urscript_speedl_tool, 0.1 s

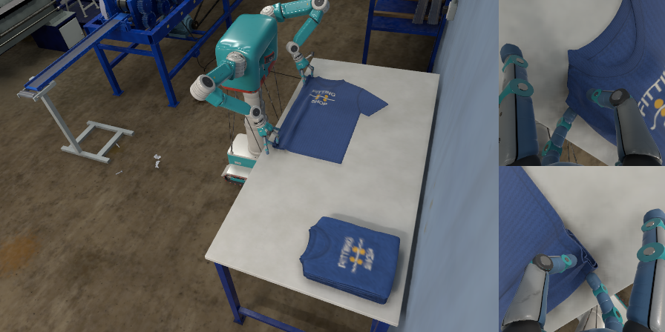R -17 1392 1431, 45 87 -19, -80 49 35, 22, tips 0 -18 123, 89 0 114, 0 18 122, -90 0 113. L 229 1394 2005, 46 87 -20, 80 -50 -34, 21, tips 0 17 123, 88 0 115, 0 -17 123, -90 0 114. Base. Camera 1425, -8 74 67, 99 11 0

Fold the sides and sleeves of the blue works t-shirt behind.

speedl(in_tool([0.002, -0.002, -0.028, 0.00, 0.00, 0.00]), a=5) # right
rq_move(181) # right
set_thumb([0.000, 0.000, 0.000]) # right
set_index([0.014, 0.000, -0.012]) # right
set_middle([0.000, 0.000, 0.000]) # right
set_ring([0.000, 0.000, 0.000]) # right
speedl(in_tool([0.000, 0.002, -0.026, 0.00, 0.00, 0.00]), a=5) # left
rq_move(181) # left
set_thumb([0.000, -0.010, 0.003]) # left
set_index([0.010, 0.000, -0.004]) # left
set_middle([0.000, 0.000, 0.000]) # left
set_ring([-0.011, 0.000, -0.005]) # left
set_base([0.000, 0.000, 0.00])
